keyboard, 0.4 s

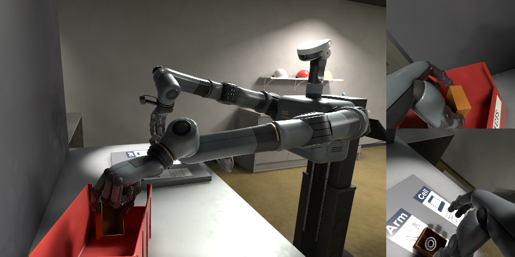R -133 248 941, 0 100 0, -34 0 94, 80, tips 17 -1 124, 28 95 125, 6 95 125, -17 95 121. L -165 286 465, -34 93 -16, 67 36 65, 29, tips 17 -13 124, 26 -73 125, 6 -45 64, -14 -42 57. Camera 1439, 1 22 97, 100 -3 0

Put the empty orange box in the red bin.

L> d1 f32 w1 i1 l2 x16
